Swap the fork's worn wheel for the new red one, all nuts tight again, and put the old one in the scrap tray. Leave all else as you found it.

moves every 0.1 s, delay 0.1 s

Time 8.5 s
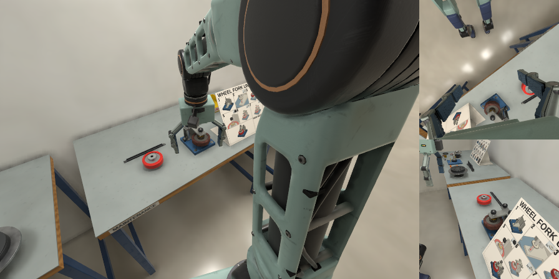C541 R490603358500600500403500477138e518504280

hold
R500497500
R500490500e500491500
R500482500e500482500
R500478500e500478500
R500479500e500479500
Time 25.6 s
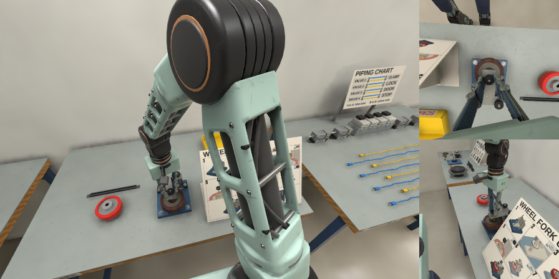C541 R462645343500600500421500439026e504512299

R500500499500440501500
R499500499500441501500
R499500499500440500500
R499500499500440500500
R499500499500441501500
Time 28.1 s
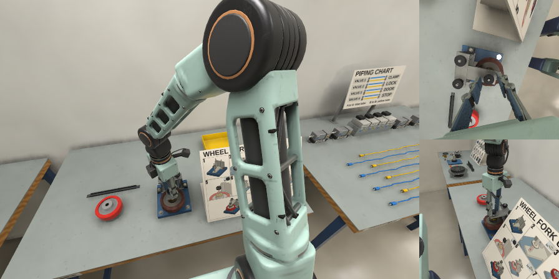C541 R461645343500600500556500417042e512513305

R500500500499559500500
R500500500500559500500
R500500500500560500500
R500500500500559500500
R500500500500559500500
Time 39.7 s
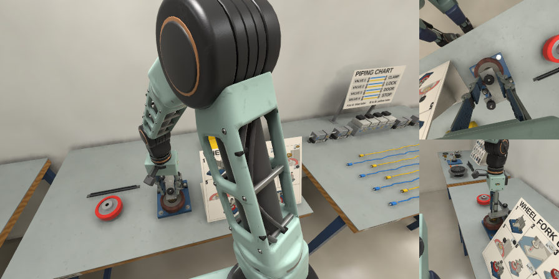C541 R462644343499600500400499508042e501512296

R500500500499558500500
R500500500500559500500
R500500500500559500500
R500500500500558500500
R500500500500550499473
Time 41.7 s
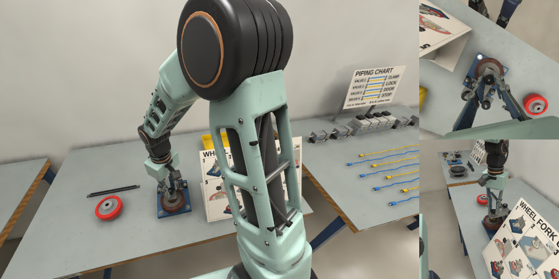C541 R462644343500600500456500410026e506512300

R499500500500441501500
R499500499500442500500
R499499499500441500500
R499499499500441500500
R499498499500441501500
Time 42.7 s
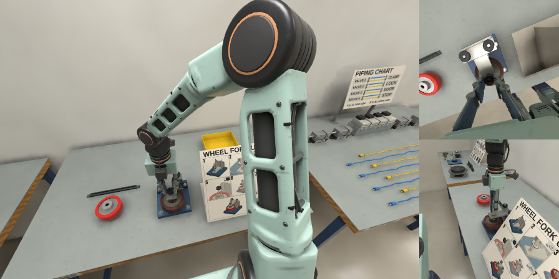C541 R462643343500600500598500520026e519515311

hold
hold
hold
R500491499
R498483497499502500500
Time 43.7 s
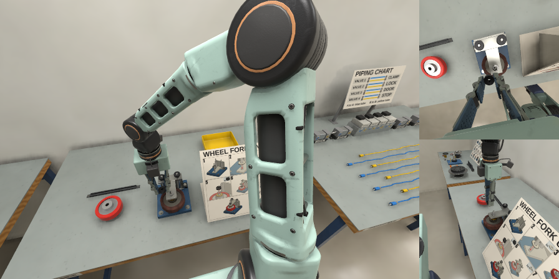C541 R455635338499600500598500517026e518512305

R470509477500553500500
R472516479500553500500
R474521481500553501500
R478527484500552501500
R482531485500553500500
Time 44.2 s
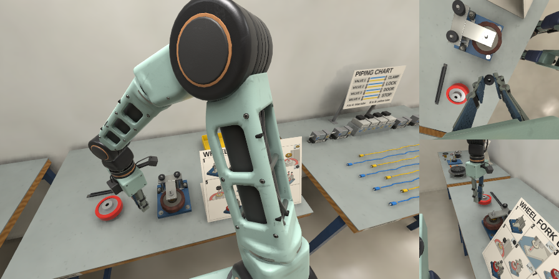C541 R439641326500600500569500428026e502514303

R485534488500553500500
R488536491500553501500
R492537494500550501500
R496536497500544500500
R498530499500529500500
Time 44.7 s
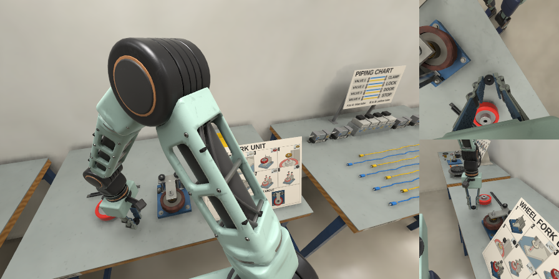C541 R431660320500600500478500403026e484522302

R500525499500516500500
R501517499501507501500
R500510499501502501516
R500504500500500500500
hold
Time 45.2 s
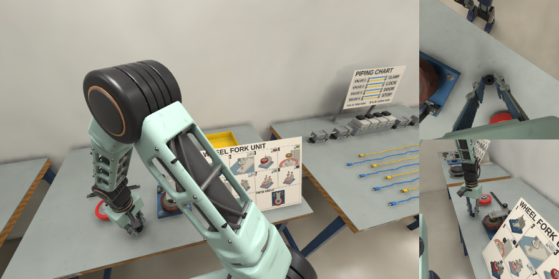C541 R431672319499600500450500414029e475528302

hold
hold
hold
R500491499
R501481499500502500500
R501472501500510500500
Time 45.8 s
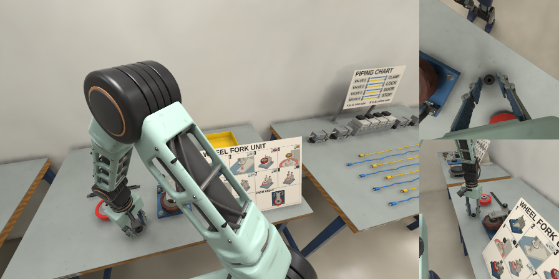C541 R431671319500600500450500414042e476528302

R502467503500522500500
R504465505500536500500
R506465507500546500500
R507466510499552500500
R509468513499552500500
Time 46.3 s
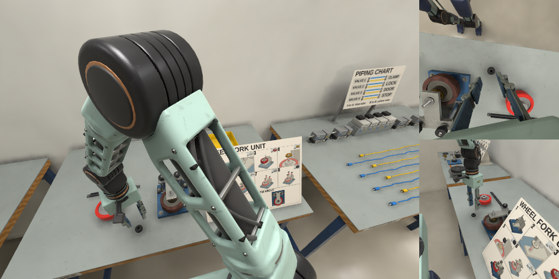C541 R433654321499600500414499449042e484518293

R512470517499553499500
R514473520500553499500
R516478521500552499500
R518480523500553500500
R519484525500552500500
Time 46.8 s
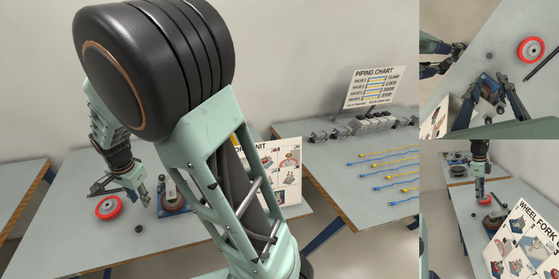C541 R440638331499600500411500546042e491512286

R520487527500553500500
R520491528500553499500
R521494528500553499500
R521498528500552500500
R522500529500553500500
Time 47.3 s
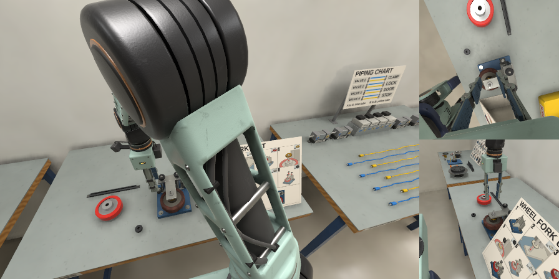C541 R450631345500600500490500600042e492512286

R522504528500552500500
R520508528500550500500
R518513526500544499500
R516518522500536499500
R510522514501521500500
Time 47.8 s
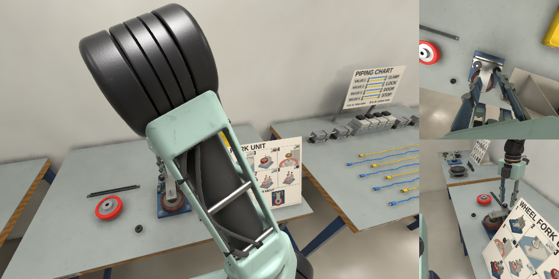C541 R462635360500600499576501565042e486516292

R505523506501508500500
R501519501
R500512500
R500506500
R500503500
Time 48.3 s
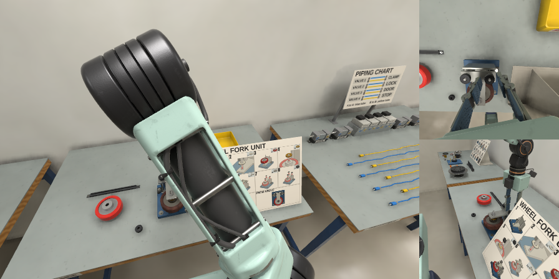C541 R465645364500600500587500549042e482521297

hold
hold
hold
R500500500500500500473
hold
R500500500500497500500
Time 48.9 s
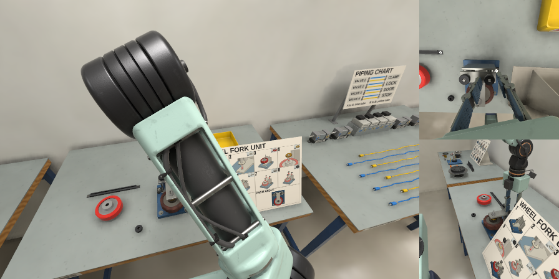C541 R465646364500600500587500549040e481521297

R500500500500491500500
R500500499500472500500
R500499499500452500500
R500499499500443500500
R500499499500442500500
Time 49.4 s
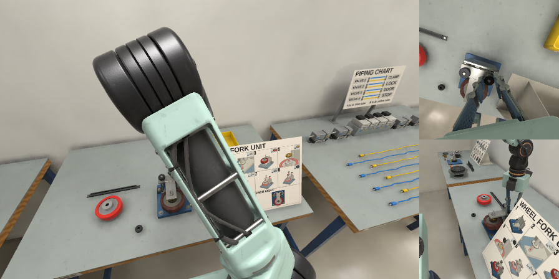C541 R465646364500600500561500579026e484520299

R500499499500443500500
R500499499500442500500
R500499499500443500500
R500499500500442500500
R500499500500442500500
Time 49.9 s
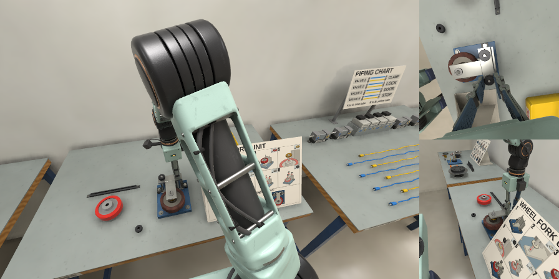C541 R465646364500600500458500591025e492518303

R500499500500442500500
R500499500500443500500
R500499500500443500500
R500499500500442500500
R500499500500443501500
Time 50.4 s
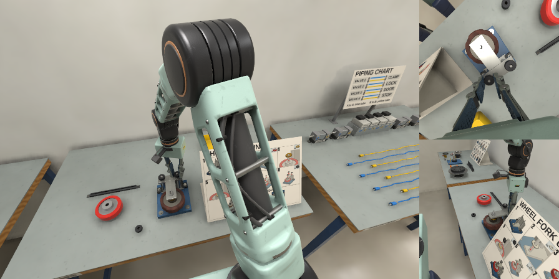C541 R465646364500600500400500504025e499518308

R499499500500443501500
R499499500500443500500
R499499500500443500500
R499499500500443500500
R499499500500442500500
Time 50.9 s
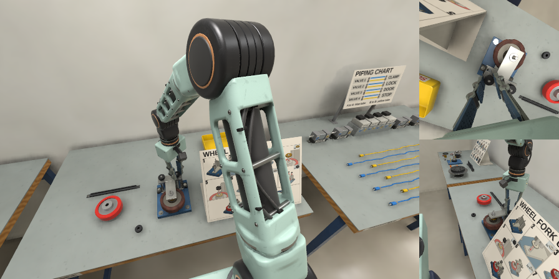C541 R465646364500600500449500414025e507518312

R498499500500444500500
R498499499500443500500
R498499499500442501500
R498499499500443500500
R498499499500443500500
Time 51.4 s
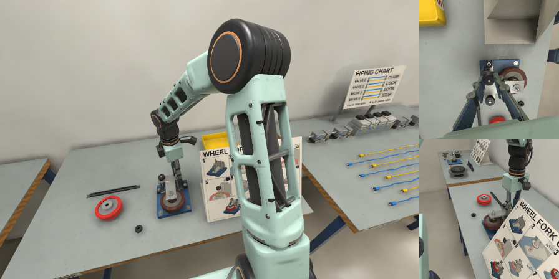C541 R465646364500600500554500416025e514520317

R499499499499443501500
R499499499499444500500
R499499498500442500500
R499499498499445500500
R499499498499467500500
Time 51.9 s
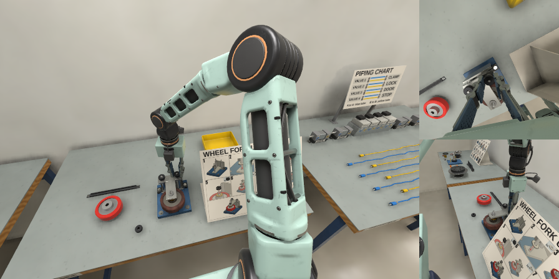C541 R465645364500600501600500508025e522523322

R499499498500488500500
hold
hold
R500500500500500500500
hold
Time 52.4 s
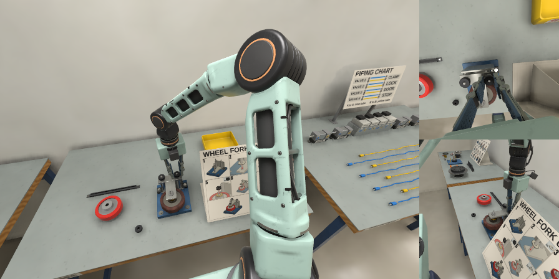C541 R465645364500600501593500537025e525525324

hold
hold
R500500499499526500516
R499499498499551500500
R499499499500559500500
R500500500500559500500
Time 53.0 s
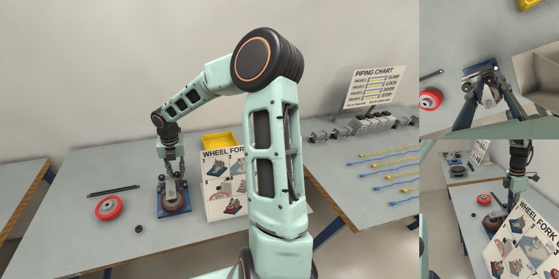C541 R465645364500600500600500501037e522523322

R501500500500559500500
R500500500500559500500
R500500500500559500500
R500500500500559500500
R500500500500560499500
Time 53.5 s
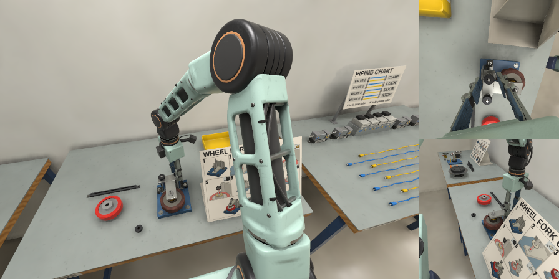C541 R465645364499600500545500411042e514520316

R500500500499560499500
R500500500500559500500
R501500500500559500500
R500499500500559500500
R500500500500559500500
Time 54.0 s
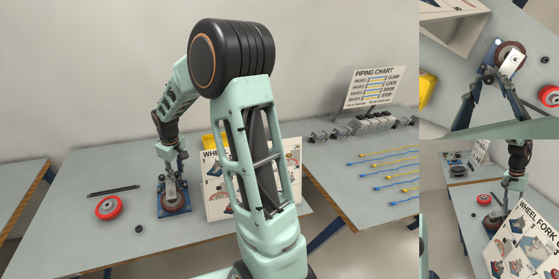C541 R465645364500600500439500421042e505518311

R500500500500558500500
R500500500500558500500
R500500500500559500500
R500500500500559500500
R500500500500560500500
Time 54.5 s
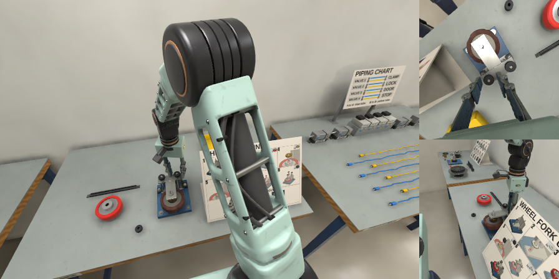C541 R465645364500600500402500520042e498518307

R500500500500559500500
R500500499500559500500
R500500499500559500500
R500500500500558500500
R500501500500551500473
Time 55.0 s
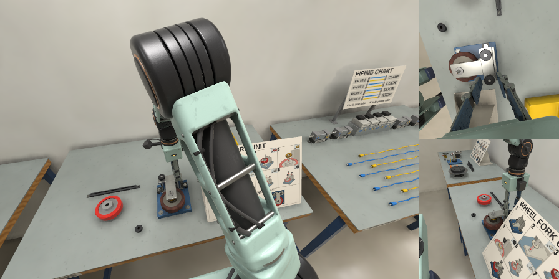C541 R465645364499600500476500597042e491518302

R500500500500510500500
R500500500500465500500
R501499501500444500500
R500499499500440500500
R500499499500440500500
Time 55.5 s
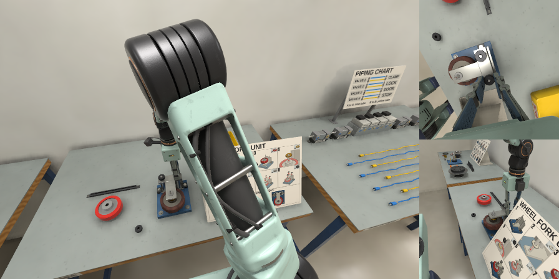C541 R465645364499600500471500596026e491518302

R500499499500440500500
R500499499500442500500
R500499500500442500500
R500499500500441500500
R500499500500440500500
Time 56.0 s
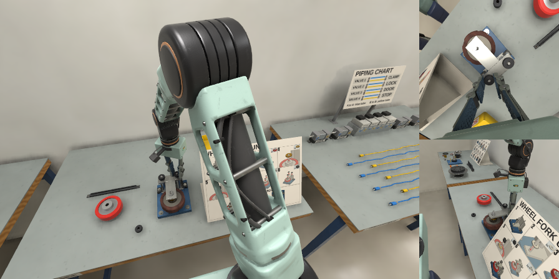C541 R465645364500600500401500516025e499518307

R499499500500441500500
R499499500500441500500
R499499500500441500500
R499499500500441500500
R499500499500442501500
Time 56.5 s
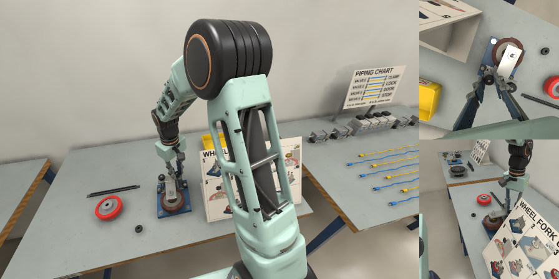C541 R465645364500600500444500417025e506518311

R499500499500441501500
R499499499500440500500
R499499499500441500500
R499499499500441501500
R499499499500441501500
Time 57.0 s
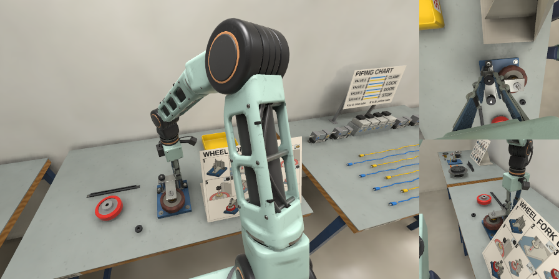C541 R465645364500600500550500413025e513520316

R499499499500441500500
R499499499500441500500
R499499499500441501500
R499499499500444501500
R499499499500465500500
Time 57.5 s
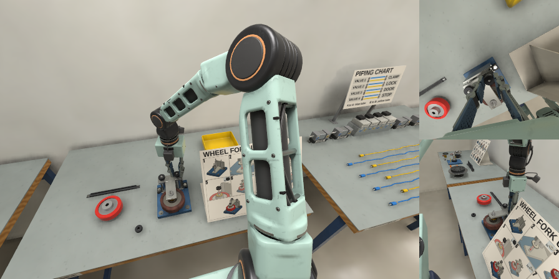C541 R465645364500600500600500506025e522523322

R500499499500488500500
hold
hold
R500499499500525500516
R500500499499550500500
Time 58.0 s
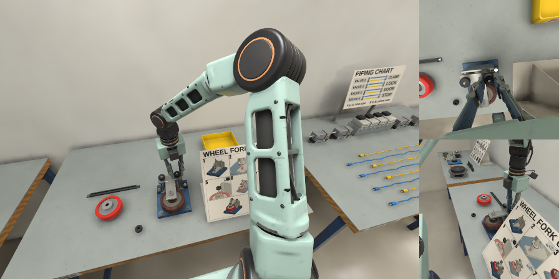C541 R465645364500600501593500537025e524524324

R499500498500558500500
R500499500500558500500
R501500500500560500500
R501500501500560500500
R500500500500560500500
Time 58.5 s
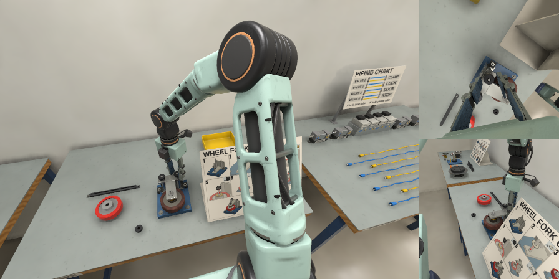C541 R465645364500600500579500439042e516521318

R500499500500559500500
R500500500500558500500
R500500500500559500500
R500500500500559500500
R500500500500559500500
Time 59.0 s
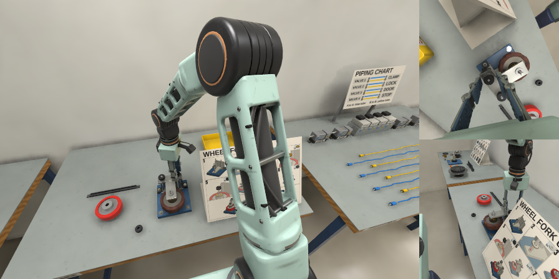C541 R465645364500600500479500402042e508518313

R500500500499559500500
R500500500499559500500
R500500500500558500500
R500500500500559500500
R500500499500560500500
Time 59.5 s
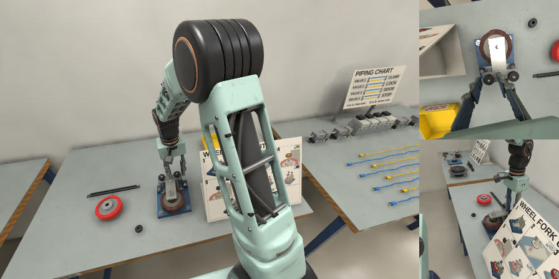C541 R465645364499600500403499476042e501518308

R500500500500560500500
R500500500500558500500
R500500500499559500500
R500500500499559500500
R500500500500559499500
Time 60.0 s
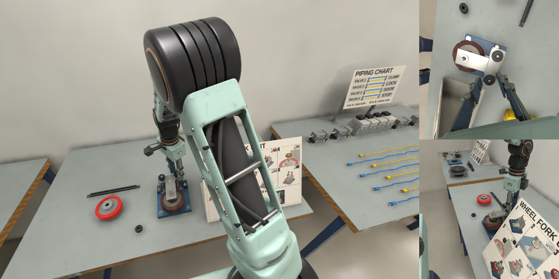C541 R465645364499600500445500584042e492518303

R500500500500559499500
R500500500500551500473
R500500500500509500500
R501500500500465500500
R500500501501444500500
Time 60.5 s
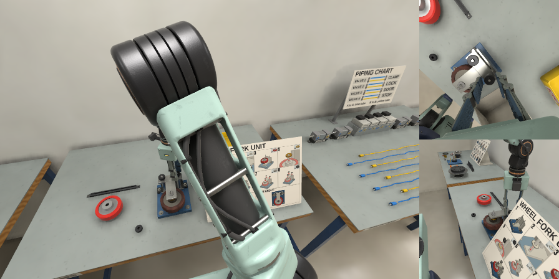C541 R465645364500600500512500599033e488519300

R500499499500441500500
R500499499500440500500
R500499500500440500500
R500499500500440500500
R500499500500442500500
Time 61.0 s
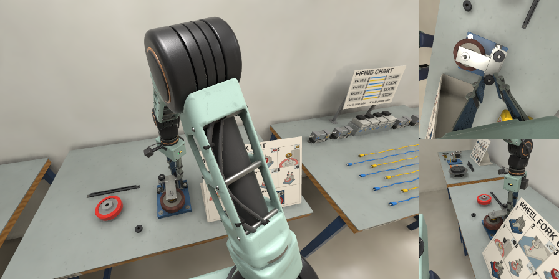C541 R465645364500600500417500556026e495518305

R500499500500440500500
R500499500500441500500
R499499500500440500500
R499499500500441500500
R499499499500441500500
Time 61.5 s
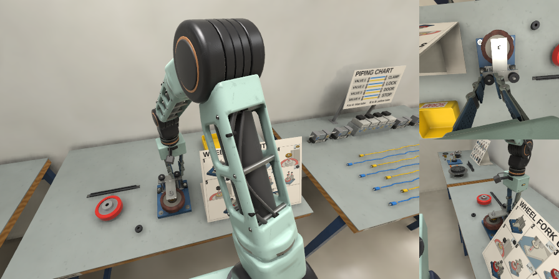C541 R465645364500600500413500450026e503518309

R499499499500442500500
R499499499500440500500
R499499499500441500500
R499499499500440500500
R499499499500441500500
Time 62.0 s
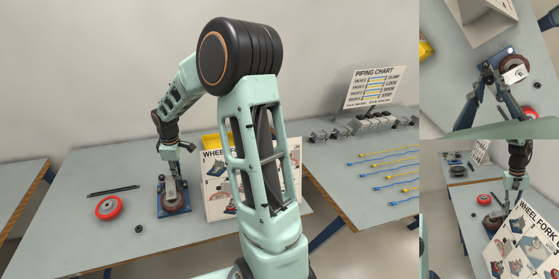C541 R465645364500600500507500400026e510519314

R499499499500442500500
R499499499500440501500
R499499499500441501500
R499499499500441500500e519508513
R499499499500441500500
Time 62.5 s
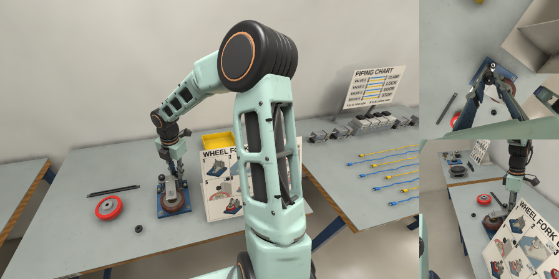C541 R465645364500600501593500463026e518521319

R499499499499445500500
R499499499499466500500
R499499499500488500500
R499499499500498500500
hold
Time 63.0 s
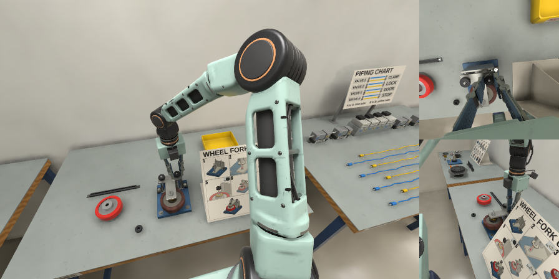C541 R465645364500600500593500536026e525525324

R499499499500504500516
R500500499500525500500
R500499499500548500500
R501500499500558500500
R500500500500558500500
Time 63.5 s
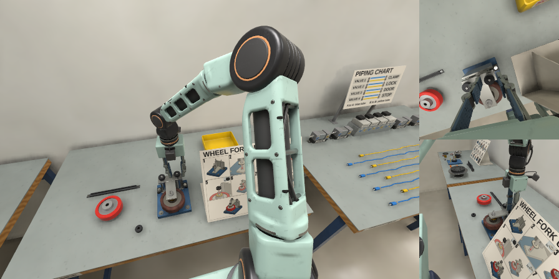C541 R465645364500600500600500500042e522523322

R500500500500560500500
R500500500500560500500
R500500499500559500500
R500500500500558500500
R500500500500560500500
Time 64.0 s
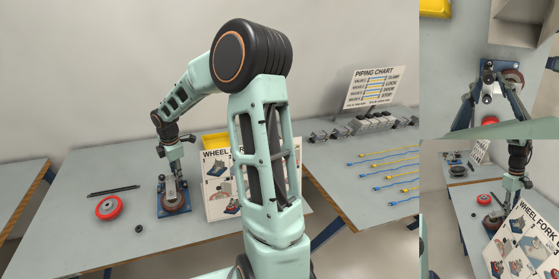C541 R464645364500600500535500406042e512519315

R500500500500560500500
R500499500500559500500
R500500500500559500500
R500500500500560500500
R500500500500559500500
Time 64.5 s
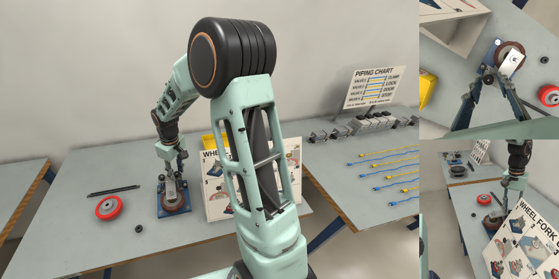C541 R465645364500600500439500421042e506518311

R500500500500559500500
R500500500500558500500
R500500501500559500500
R500500500500558500500
R500500500500558500500
